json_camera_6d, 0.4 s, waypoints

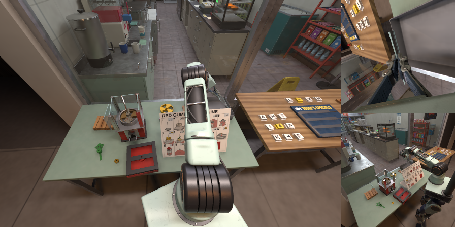R 355 -141 981, 70 43 57, -71 51 49, 2. Base. Camera 823, 0 -66 -75
{"arm": {"position": [0.355, -0.141, 0.981], "rotation": [0.077, 0.749, -0.658, -0.706, 0.507, 0.494], "gripper": 0.002}, "base": [0.000, 0.000, 0.000]}

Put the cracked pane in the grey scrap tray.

{"arm": {"position": [0.366, -0.124, 1.001], "rotation": [0.079, 0.748, -0.659, -0.705, 0.509, 0.494], "gripper": 0.000}, "base": [0.000, 0.000, 0.000]}
